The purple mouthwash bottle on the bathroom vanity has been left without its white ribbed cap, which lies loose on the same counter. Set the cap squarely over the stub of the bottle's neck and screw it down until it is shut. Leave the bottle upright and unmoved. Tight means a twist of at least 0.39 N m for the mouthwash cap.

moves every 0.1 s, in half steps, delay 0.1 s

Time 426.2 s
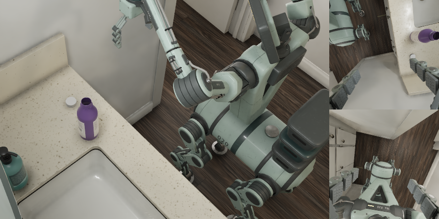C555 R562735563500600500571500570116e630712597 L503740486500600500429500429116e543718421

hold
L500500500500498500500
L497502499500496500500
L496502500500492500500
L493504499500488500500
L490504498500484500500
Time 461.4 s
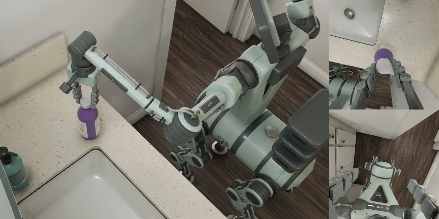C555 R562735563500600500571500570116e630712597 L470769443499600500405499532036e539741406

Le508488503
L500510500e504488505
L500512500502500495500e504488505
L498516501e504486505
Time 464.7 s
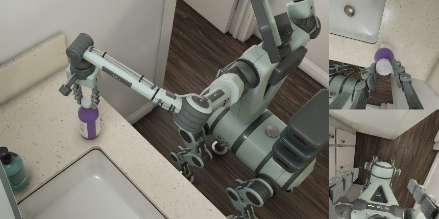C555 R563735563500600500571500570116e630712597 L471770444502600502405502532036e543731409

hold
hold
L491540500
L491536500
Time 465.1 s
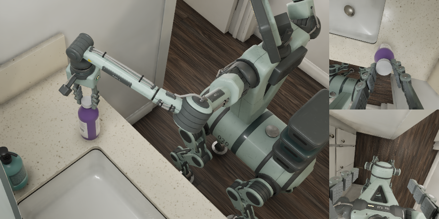C555 R563735563500600500571500570116e630712597 L471770444503600502405502532036e543731409

L493532499497500499500
L496526500
L496522500498500501500
L496516500498500501500
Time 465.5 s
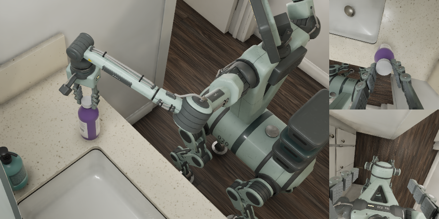C555 R563735563500600500571500570116e630712597 L471770444502600502405502532036e544730409

L497512499496500502500
L497508499
L499504498
L499502498497500503514
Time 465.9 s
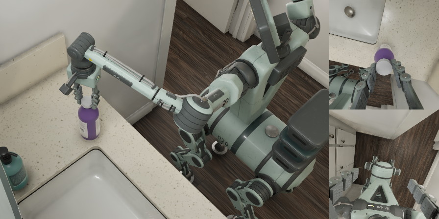C555 R562735563500600500571500570116e630712597 L471770444502600501405501532036e544730409

L499500498497500503510
hold
hold
hold
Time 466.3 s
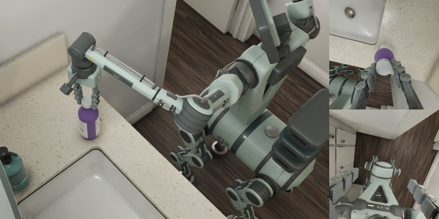C555 R562735563500600500571500570116e630712597 L471770444501600500405501532036e545730409

hold
hold
L500496500
L500492500
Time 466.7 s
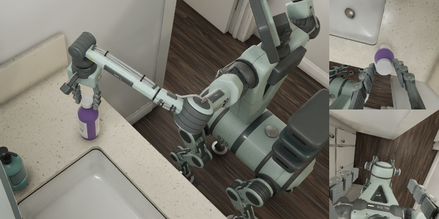C555 R562735563500600500571500570116e630712597 L471770444500600500405500532046e545730409

L501488502
L501486502
L500484500e502488508
L500486500e502486510
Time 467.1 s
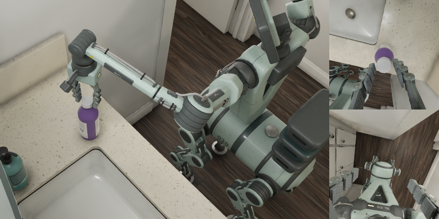C555 R562735563500600500571500570116e630712597 L471768444500600500405500532046e545729409

L498488501e502486510
L498490501e504486509
L500494500e503490505
hold
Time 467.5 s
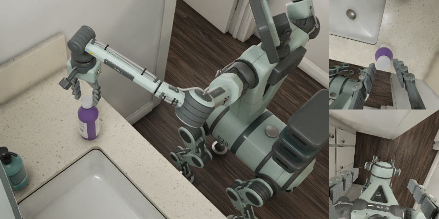C555 R562735563501600500571500570116e630712597 L471765444500600500405500532046e546726412

hold
L499500498500500500482
L500500500
hold
hold
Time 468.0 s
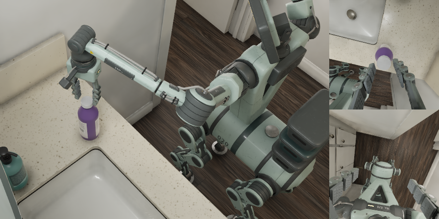C555 R562735563500600500571500570116e630712597 L471764444500600500405500532046e546725412

hold
hold
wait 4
L500502500
L500504500
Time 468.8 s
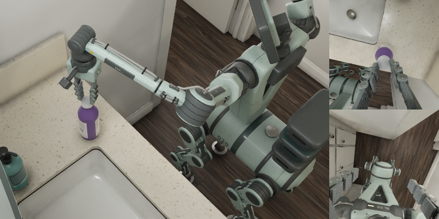C555 R562735563500600500571500570116e630712597 L471764444500600500405500532028e546725412

L501506497502500499500
L501506497
L500506500
L500508500
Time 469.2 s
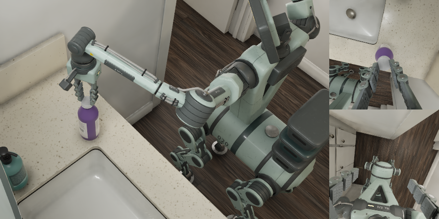C555 R562735563500600500571500570116e630712597 L471765443500600501405500532028e546726411

L500510500
L500514500
L497516499499500498500
L497520499
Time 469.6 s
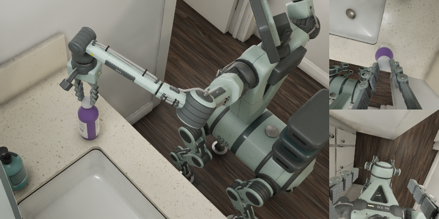C555 R562735563500600500571500570116e630712597 L471765444500600501405500532028e546726411

L497522499
L496526500500500496500
L496530500
L495532498
